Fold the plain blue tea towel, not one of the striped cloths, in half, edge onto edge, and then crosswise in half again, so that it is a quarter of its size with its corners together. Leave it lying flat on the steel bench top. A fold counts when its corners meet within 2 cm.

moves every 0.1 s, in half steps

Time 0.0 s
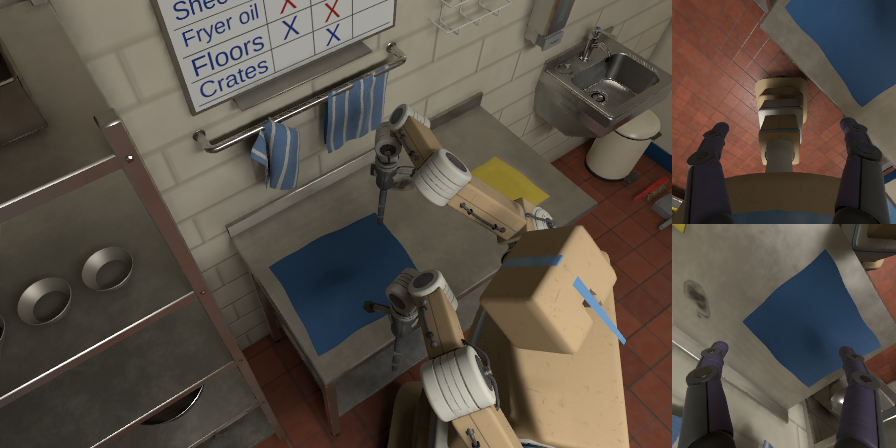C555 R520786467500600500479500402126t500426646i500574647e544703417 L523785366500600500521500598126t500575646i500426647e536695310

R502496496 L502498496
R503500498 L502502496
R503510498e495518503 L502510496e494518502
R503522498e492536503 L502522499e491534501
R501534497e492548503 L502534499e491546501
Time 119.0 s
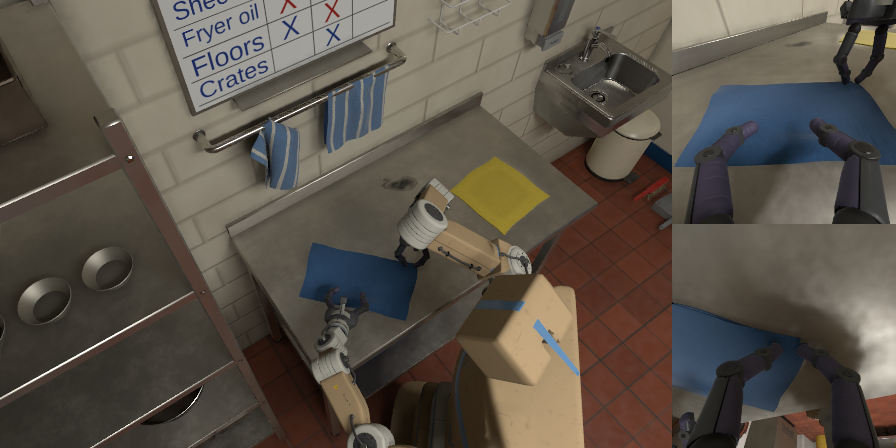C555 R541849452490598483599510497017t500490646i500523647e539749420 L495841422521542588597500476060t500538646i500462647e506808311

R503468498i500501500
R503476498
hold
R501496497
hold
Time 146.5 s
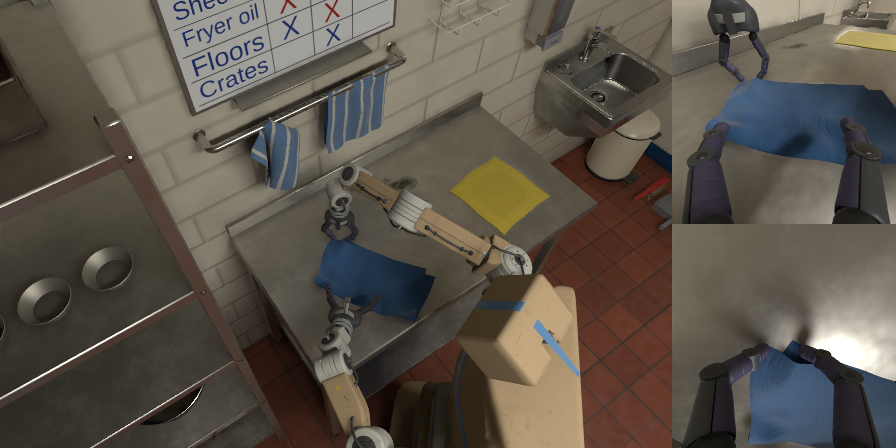C555 R488851478500600500599500487033t500476645i500525646e536771445 L497839422522542588597500475126t500575646i500426647e505808309

R490504507500474500500
R495504503500484500500
hold
R503502498501498502500
hold
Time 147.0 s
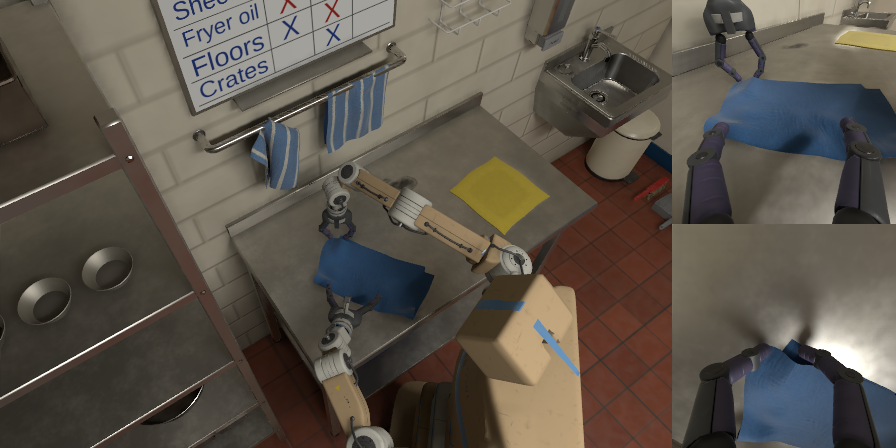C555 R486851479500600500600500497032t500476645i500524646e537774449 L497839422522542588597500475126t500575646i500426647e505808309

hold
Rt500508501i500490501
Rt500512501i500487501
Rt500513501
Rt500507500
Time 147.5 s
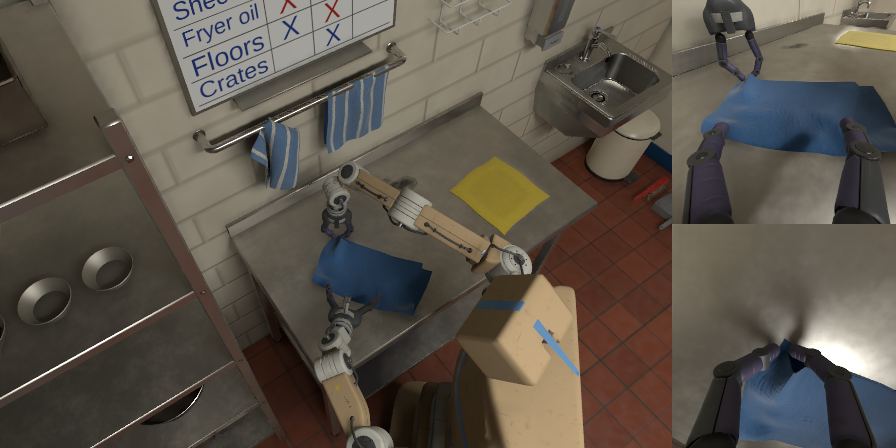C555 R486851479499600500600501497008t500489646i500513646e537774449 L497839422522542588597500475126t500575646i500426647e505808309

R504504495
hold
hold
R505504497
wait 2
R507482496
R507464496
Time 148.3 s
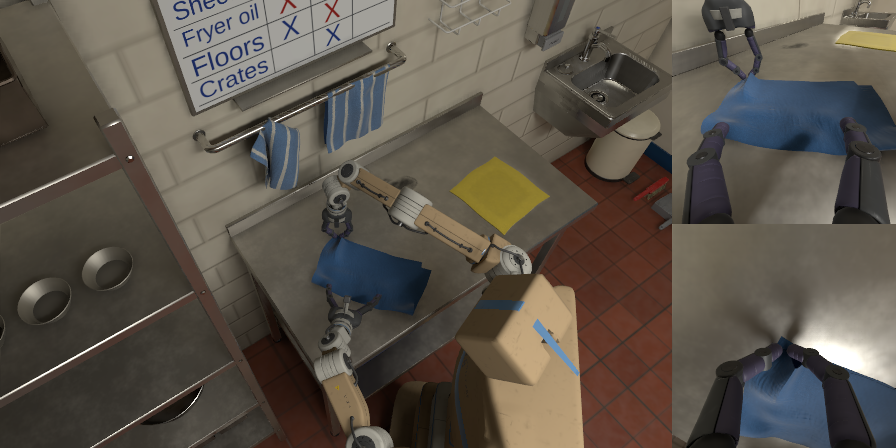C555 R486849480499600500600501497005t500490646i500511647e537773449 L497840422522542588597500475126t500575646i500426647e505808309

R507468496
hold
hold
hold
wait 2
R506498494
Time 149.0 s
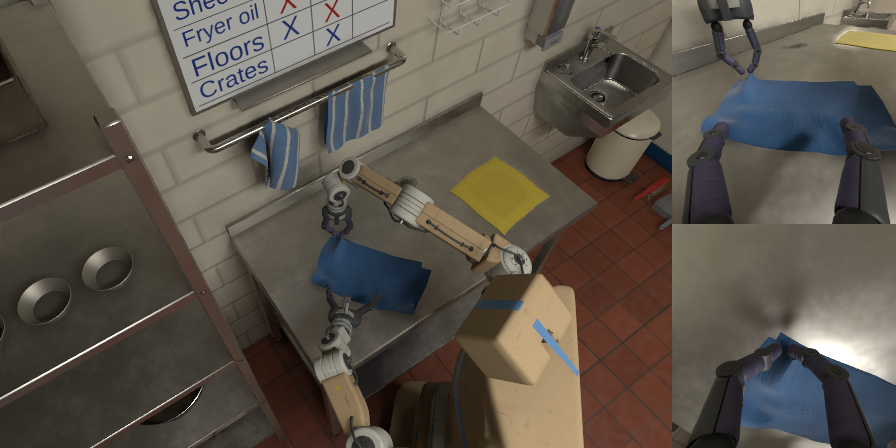C555 R486846479499600500600501497005t500490646i500511647e538771449 L497839422522542588597500475126t500575646i500426647e505808309

R507498493
R507496493500500500500
R507496496
hold
hold
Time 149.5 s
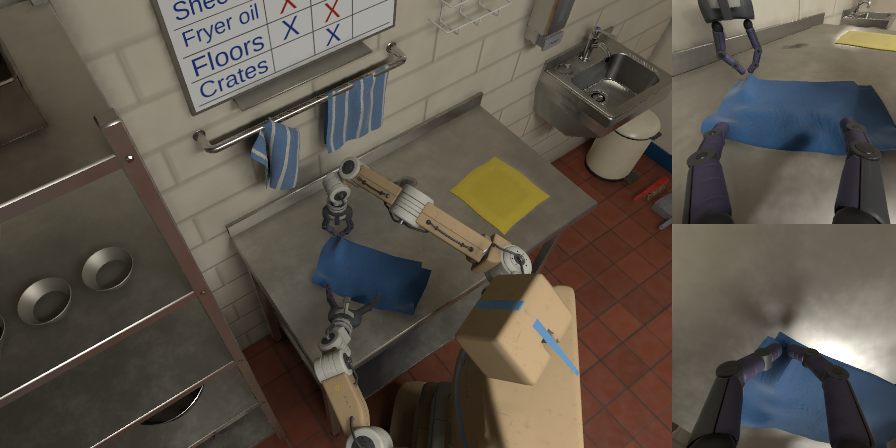C555 R487846479500600500600500497005t500490646i500511647e538771449 L497839422522542588597500475126t500575646i500426647e505808309

R516480492499504498500t500487500i500511500
R530462487497508499500t500485500i500514500
R547460481496512501500
R564470474491518501500
R578482470489526502500
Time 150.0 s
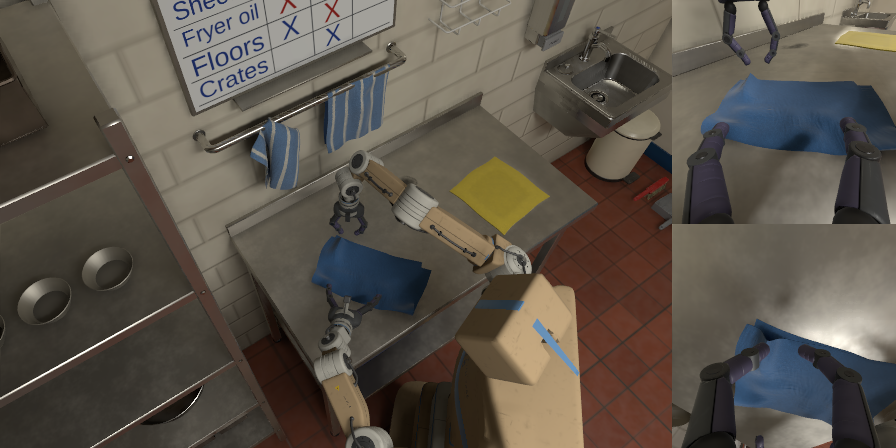C555 R497839475498600495599501485034t500475646i500525647e538761441 L497839422522542588597500475126t500575646i500426647e505808309

R587492469488532501500e507454450
R589496467488530501500e513458458
R586500467488526501500
R577502468493522500500
R571504470494520499500
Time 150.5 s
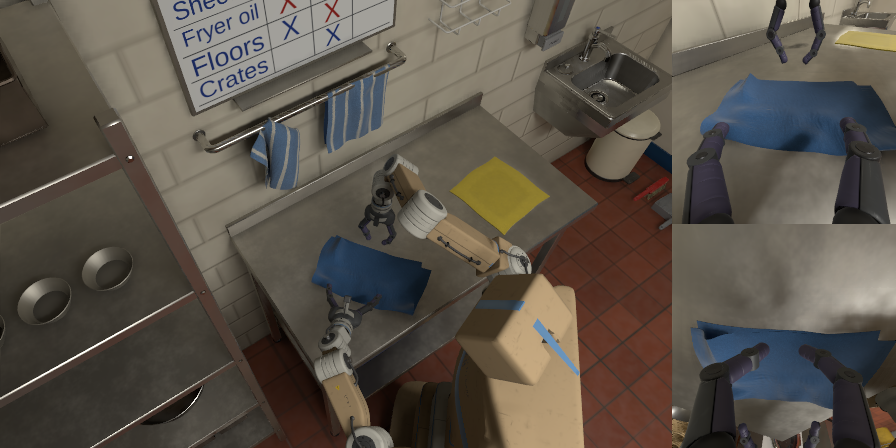C555 R518839467493599488592501461034t500475646i500525647e540750428 L497839422522542588597500475126t500575646i500426647e505808309

R566506469496516498500
R564508470497512499500
R564508470499512498500
R562508471499512498500
R559506470497512499500
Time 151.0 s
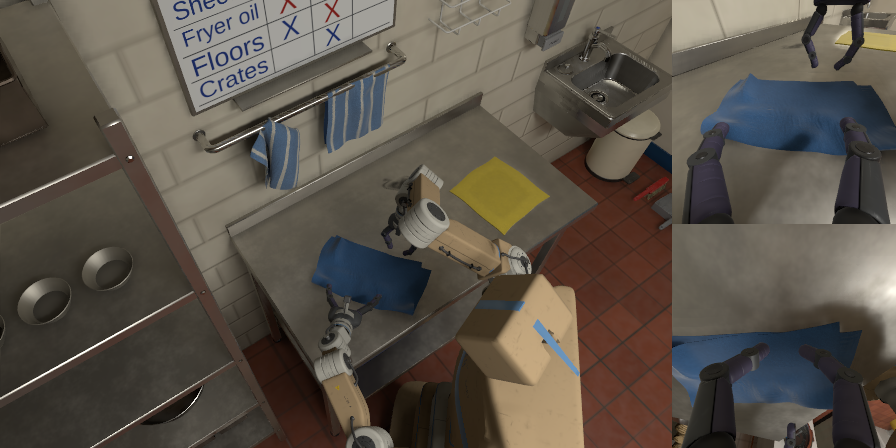C555 R535842460491599487587501450034t500475646i500525647e540748420 L497839422522542588597500475126t500575646i500426647e505808309

R559508470497512499500
R561508472499510498500e504494492
R562508471499512498500
R561506469497512499500
R556506472497510499500
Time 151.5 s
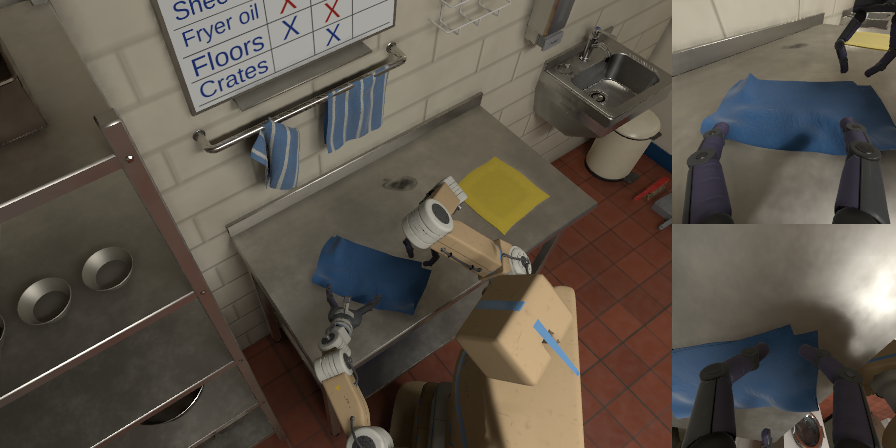C555 R550844452489598486581500441034t500475646i500525647e542746418 L497839422522542588597500475126t500575646i500426647e505808309

R534502482499506498500
R514500493
hold
R502496499500500500500
R503498498
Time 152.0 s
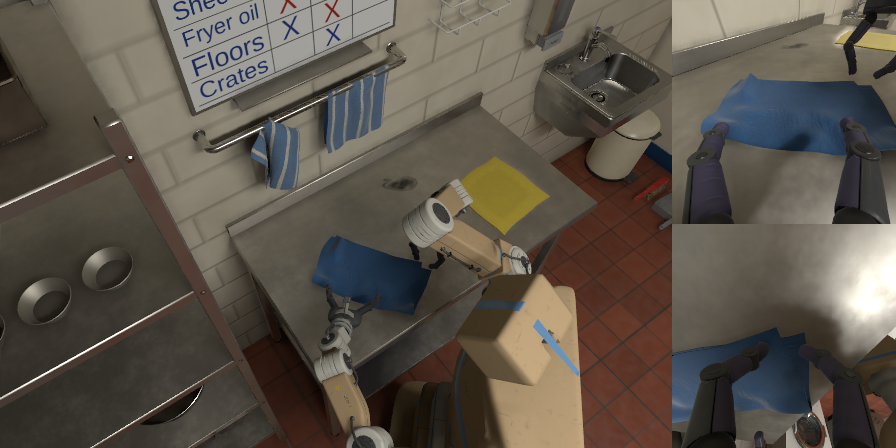C555 R553845451489598486579500439034t500475646i500525647e542746419 L497840422522542588597500475126t500575646i500426647e505808309

R506508498500502500500
R509518499500504500500e497506517
R512522499500506500500e524476529
R509518499e553448537
R505514497e546458529
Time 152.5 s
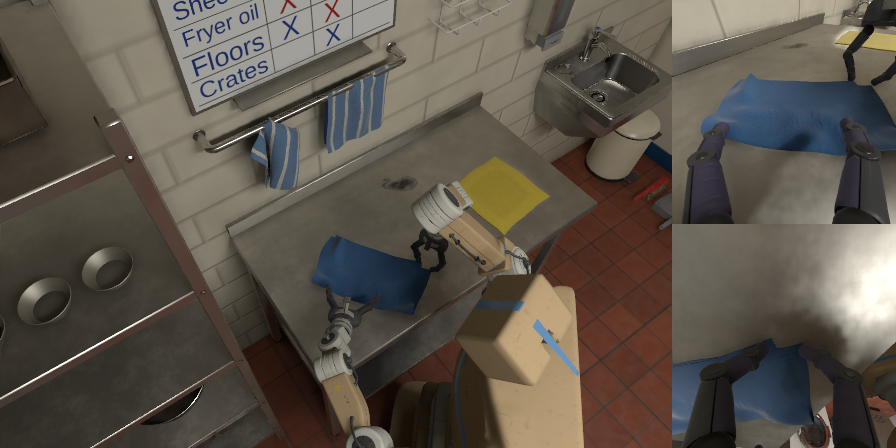C555 R555850451489598486577500437034t500475646i500525647e548741425 L497839422522542588597500475126t500575646i500426647e505808309

R502510496e518486517
Re502498506
R501504497502500499500
hold
Rt500499501
Rt500507501i500501501
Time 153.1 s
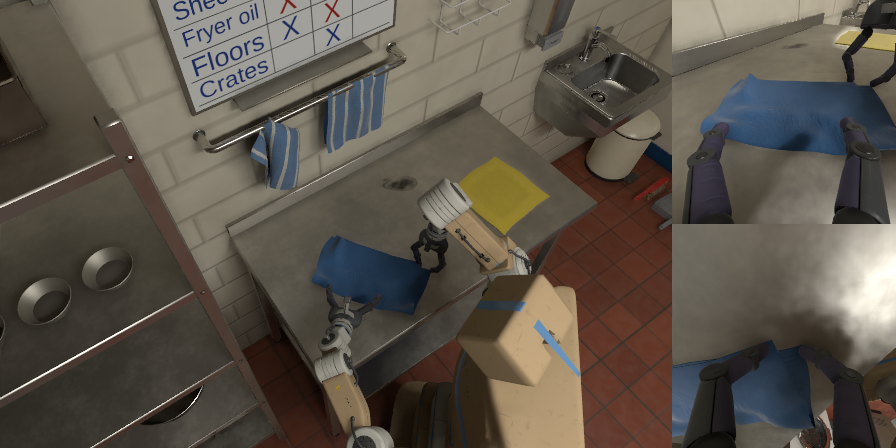C555 R555851451489599487577500437034t500475645i500525646e551739427 L497839422522542588597500475126t500575646i500426647e505808309

Rt500513501i500489501
Rt500514500i500481500
R502504496
Rt500503500
hold
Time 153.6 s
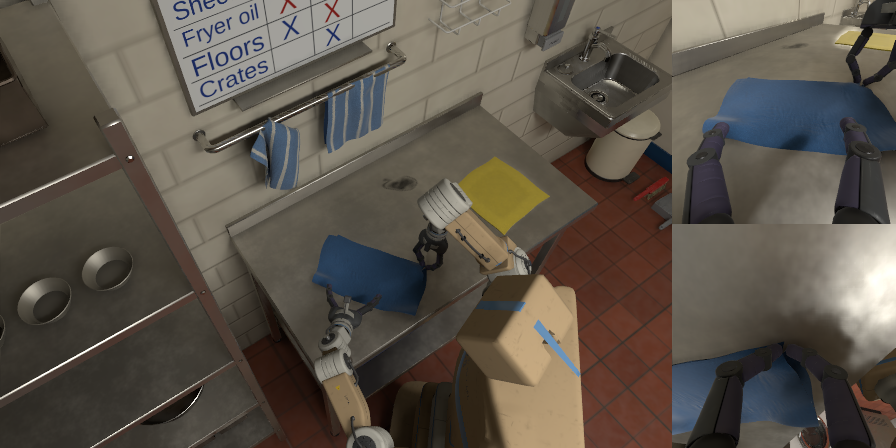C555 R554851451489599487578500437002t500490645i500509646e551739427 L497840422522542588597500475126t500575646i500426647e505808309

Ri500496500
hold
hold
hold
R506504498e523484521
Re549470534
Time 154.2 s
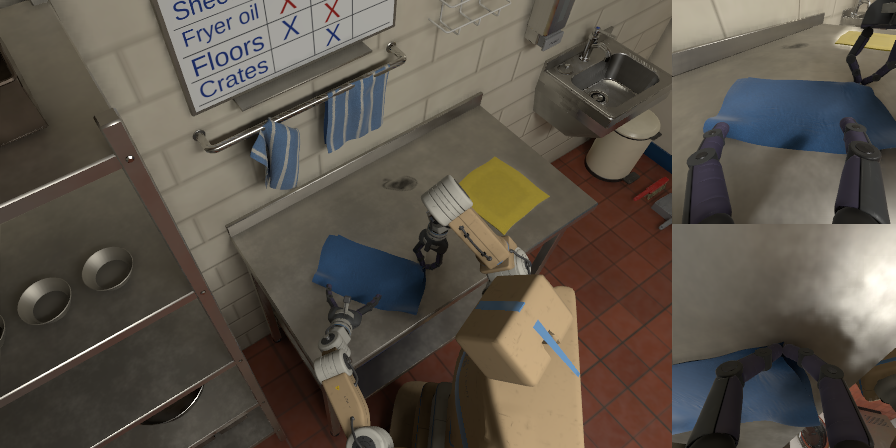C555 R555851451489598487578500437000t500490645i500506646e553737428 L497839422522542588597500475126t500575646i500426647e505808309

hold
Re509498511
hold
hold
hold
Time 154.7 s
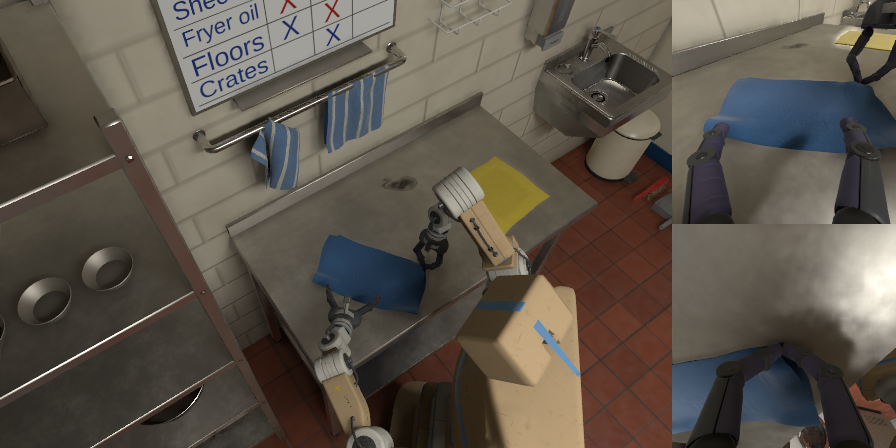C555 R555851451489598487578500437000t500490645i500506646e559733431 L497839422522542588597500475126t500575646i500426647e505808309

R509506499492500506500
R516510502483500511500
R524510503480500513500
R530510502482500512500
R533510500484502508500t500499502
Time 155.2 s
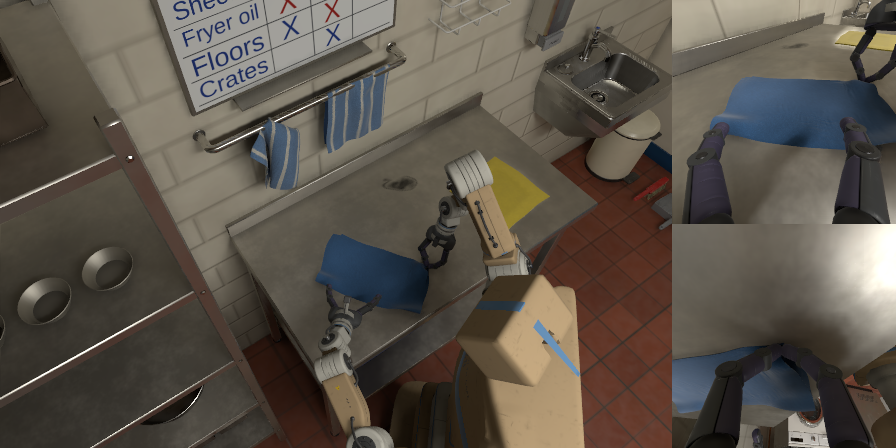C555 R558851451478594474578501437000t500490645i500504646e567734444 L497839422522542588597500475126t500575646i500426647e505808309

R532510498487502506500t500498503
R522510497
Rt500500503
Rt500502502
Rt500503500
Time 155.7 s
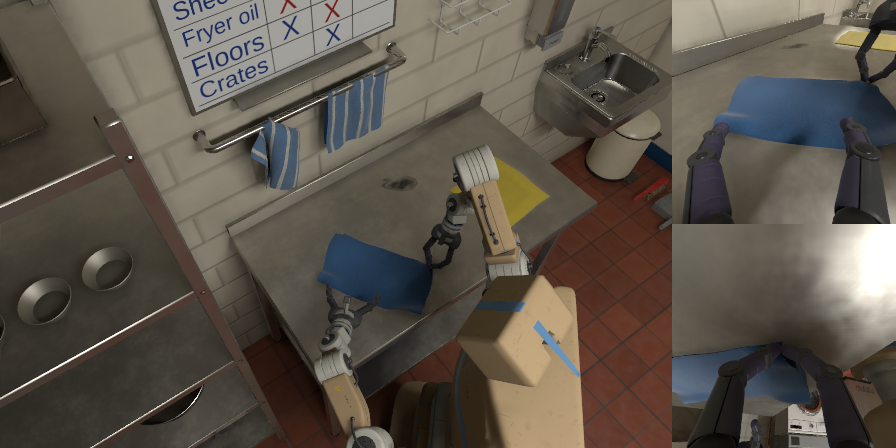C555 R560850451474592470578502437000t500489648i500505646e572734449 L497839422522542588597500475126t500575646i500426647e505808309

R509510499t500504498
R506496501t500505496e480504492
R500480500t500504496e472498476
R496476498499500498500t500501498e477496477
Rt500499500
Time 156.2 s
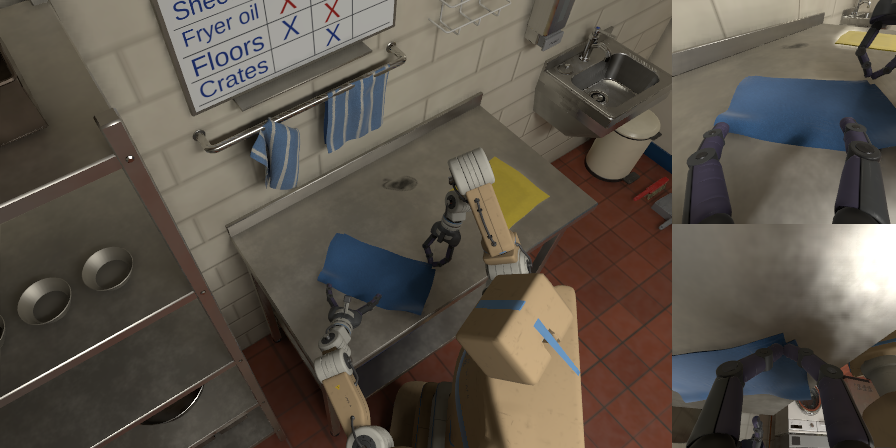C555 R560848452476592470577500437000t500491645i500506647e569734446 L497839422522542588597500475126t500575646i500426647e505808309

Rt500499501
Rt500499501
hold
hold
R500498500
R497498499
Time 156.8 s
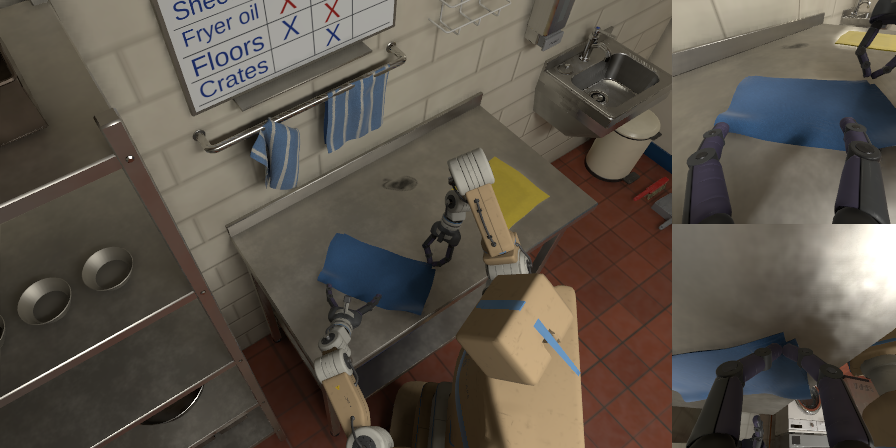C555 R560848452476592470577499437000t500490646i500505647e568734446 L497839422522542588597500475126t500575646i500426647e505808309

hold
R502496499
hold
hold
R489482498500498500500t500491500i500513500
R477466498503496501500t500479500i500525500e483490461
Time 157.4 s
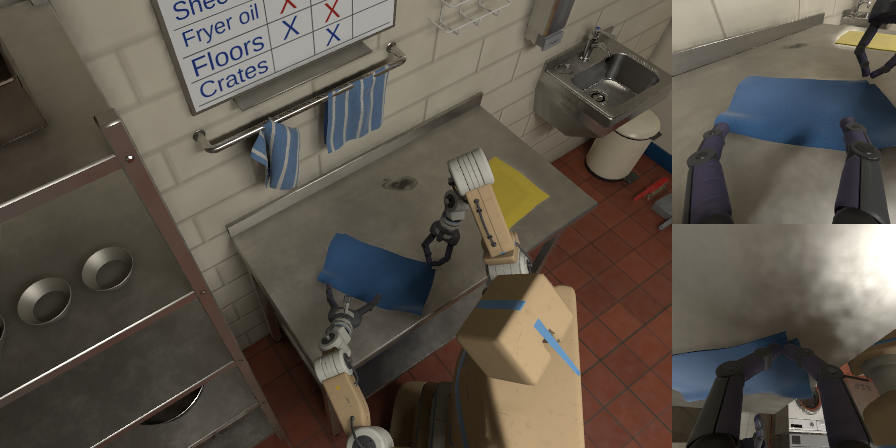C555 R559847452476592469578499437004t500488646i500508646e568733444 L497839422522542588597500475126t500575646i500426647e505808309

R466468496504494499500t500469500i500535500e466498453
R460482493506494498500t500465500i500538500
R454492492505492497500
R454496492505492497500
R453498488506492498500
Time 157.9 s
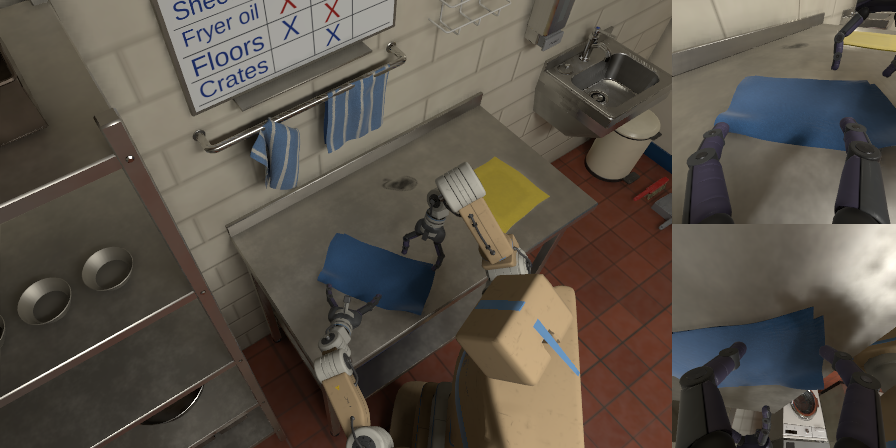C555 R548842451481594472582500442089t500446646i500552647e560733433 L497839422522542588597500475126t500575646i500426647e505808309

R453498488508492497500
R453498488508492497500
R453498488506492498500i500501500
R452498489506492498500
R455500489507490496500e463524467
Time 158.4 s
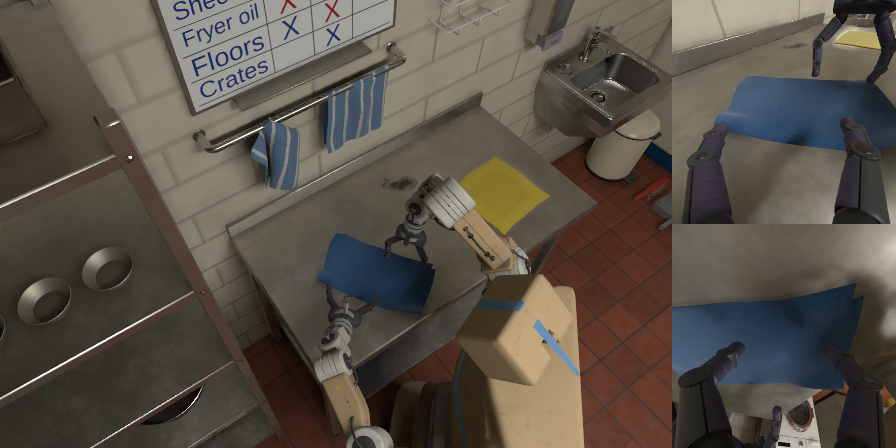C555 R535843449485596477586501449092t500445646i500554647e553736425 L497839422522542588597500475126t500575646i500426647e505808309

R453500488507490496500e465526468
R453498488506492498500e473520474
R453498488506492498500e481516482
R453498488506492498500
R455500489508492497500
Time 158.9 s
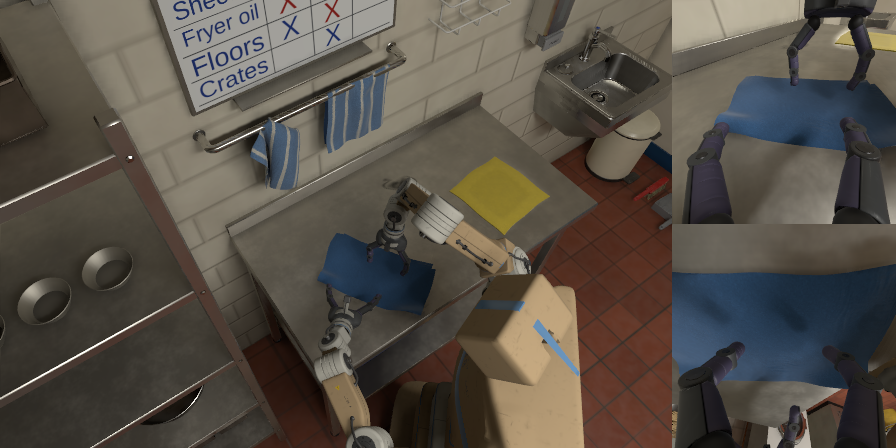C555 R522843446491598481590500456092t500445646i500554647e546741417 L497839422522542588597500475126t500575646i500426647e505808309

R456498488506492498500
R473498492504494499500
hold
hold
hold
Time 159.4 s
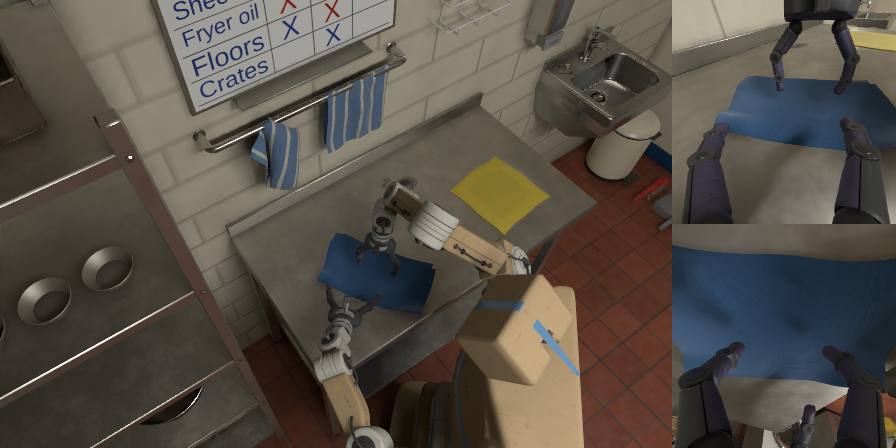C555 R516844445493599484592500460092t500445646i500554647e544743415 L497839422522542588597500475126t500575646i500426647e505808309

hold
R502516499 L508492480502502499500t500495500i500506500
R502534499500502500500 L516488463t500488500i500512500
R502534499 L519486456502504499500i500511500
R499524496500502500500 L522486457502506499500t500491499i500511499
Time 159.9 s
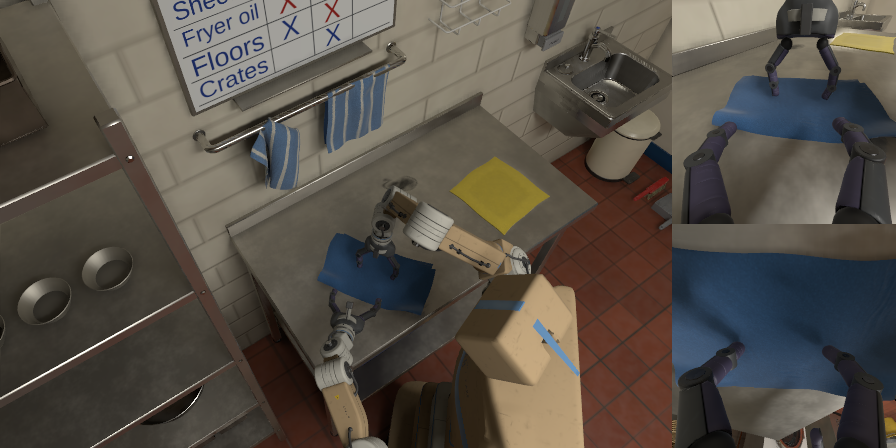C555 R516849446493598484591500459092t500445646i500554647e542746416 L500838416524541588597500474111t500564647i500437647e503811303

R484512494500514500500 L525488462502506499500t500493500i500511500
R468500492500526500500 L528490470502506499500t500494500i500511500
R459500489500532500500e487518492 L532494479501506497500t500494500i500512500
R456500488500534500500i500499500e485520488 L539496486502506496500t500494500i500512500
R456500488500534500500 L545496492502504496500t500493500i500512500
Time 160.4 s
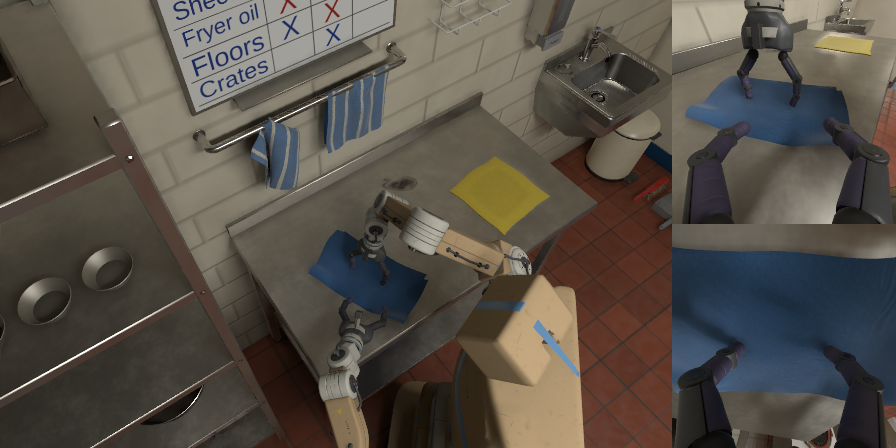C555 R508851444490598486581500441093t500446646i500555646e539749415 L507836409528540587595499470083t500554646i500454647e502815296

R455500487500534500500 L547496495501504497500t500492500i500512500
R456500488500534500500e486520490 L548498497501506497500t500492500i500512500
R459500489500532500500e486520490 L547498498502506496500t500492500i500512500
R476492492500520500500 L545500496502504496500t500492500i500512500
R492480496 L547498495501504497500t500490500i500505500
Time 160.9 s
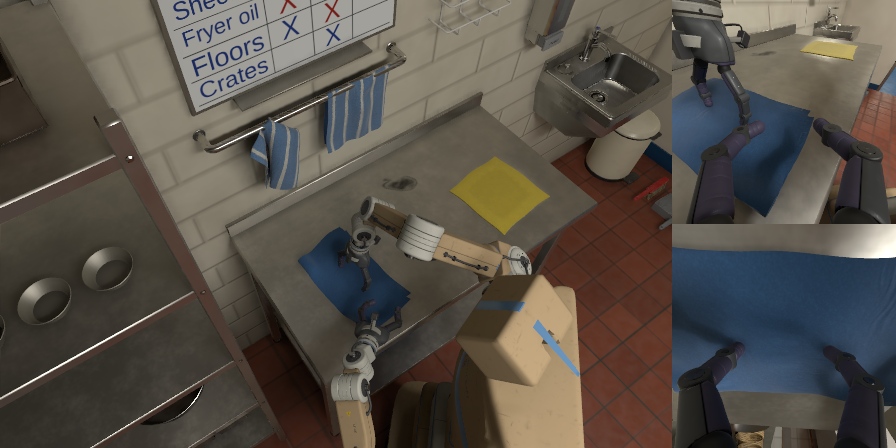C555 R497850442487599489562500422093t500445646i500554646e538752413 L519836409533538586594496466053t500541646i500472647e503820295

R502462499 L547498495501506497500t500488500i500505500e503506501
R502452499 L545498496501506497500t500488500i500503500e503504501
R503466498 L529498497t500498500
Lt500493498i500513497
Lt500495500i500501500
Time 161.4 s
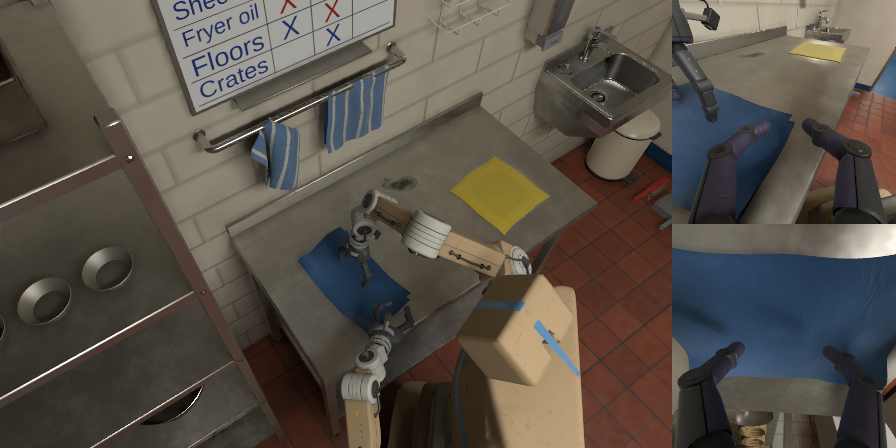C555 R497843442486598489562500421093t500445646i500554646e540748412 L528836408536537585593495463033t500529646i500479646e504821295

R501498497 Lt500492498i500508497
R502496503 L504498499t500498500i500495501
R508494533503494493500e487516528 L519504514
R514492568504486488500e481528551 L533514531t500501501
R519492586504482485500e479536567 L539518541
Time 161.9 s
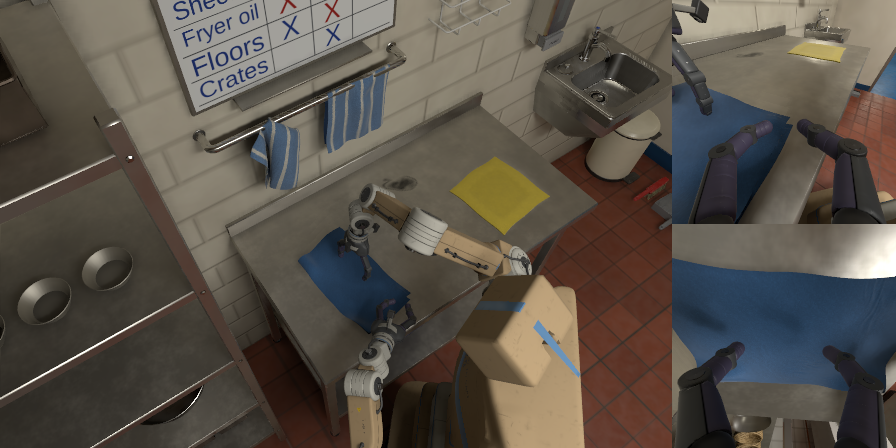C555 R498842449491599490566498425093t500445646i500554646e539750417 L531838412536537585593495463028t500523646i500478646e506822298

R519494586506482484500e484536570 L541518540
R519494579506482484500e493532572 L538518535
R516498571504484488500 L533518531
R514504560503490491500 L526518528
R513510549503494493500 L519520526
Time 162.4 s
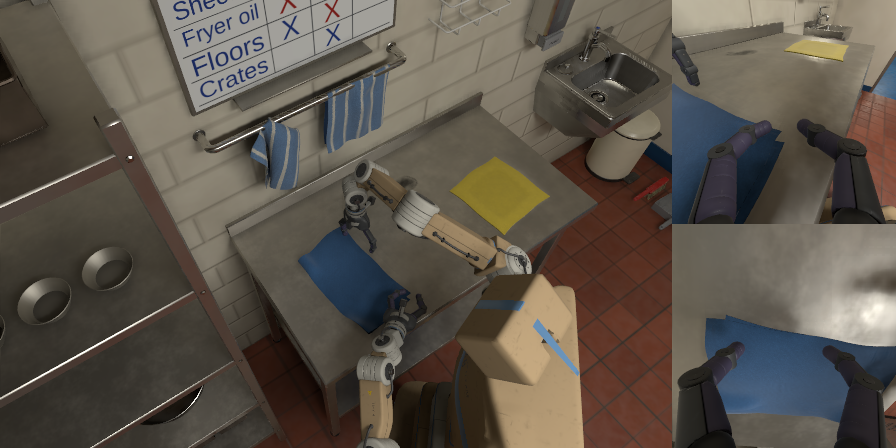C555 R503843470505600493575491435092t500445646i500554646e537758435 L540844422537537585593494463029t500523646i500478646e511825307

R511518538 L515522523
R509520528 L512518521
R504512514 L508510512
R504502502
L502498496
